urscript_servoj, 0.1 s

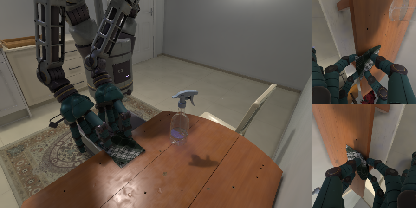R joints 11 49 -42 126 -57 -54 -163, 592 -454 813, 65 15 -75, -75 -7 -66, 18, tips 0 -25 232, 37 164 207, 0 22 235, -37 160 210. L joints -37 76 15 103 -120 53 -35, 606 -360 815, 66 -13 -74, 75 -3 66, 48, tips 0 39 232, 37 -164 206, 0 -37 235, -37 -164 207. Torso joints 120. Camera 1115 -720 1354, -56 64 -53, 74 67 2
servoj([0.1889, 0.8594, -0.7385, 2.2061, -0.9958, -0.9459, -2.8420]) # right
rq_move(232) # right
set_thumb([0.000, -0.025, 0.232]) # right
set_index([0.037, 0.164, 0.207]) # right
set_middle([0.000, 0.022, 0.235]) # right
set_ring([-0.037, 0.160, 0.210]) # right
servoj([-0.6479, 1.3312, 0.2536, 1.7900, -2.0921, 0.9269, -0.6194]) # left
rq_move(194) # left
set_thumb([0.000, 0.039, 0.232]) # left
set_index([0.037, -0.164, 0.206]) # left
set_middle([0.000, -0.037, 0.235]) # left
set_ring([-0.037, -0.164, 0.207]) # left
set_torso([0.120])

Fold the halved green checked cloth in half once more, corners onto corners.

servoj([0.1912, 0.8610, -0.7389, 2.2081, -0.9960, -0.9489, -2.8450]) # right
rq_move(243) # right
set_thumb([0.000, -0.020, 0.232]) # right
set_index([0.037, 0.164, 0.206]) # right
set_middle([0.000, 0.017, 0.235]) # right
set_ring([-0.037, 0.165, 0.206]) # right
servoj([-0.6510, 1.3317, 0.2544, 1.7961, -2.0939, 0.9323, -0.6124]) # left
rq_move(207) # left
set_thumb([0.000, 0.033, 0.232]) # left
set_index([0.037, -0.164, 0.207]) # left
set_middle([0.000, -0.032, 0.235]) # left
set_ring([-0.037, -0.164, 0.206]) # left
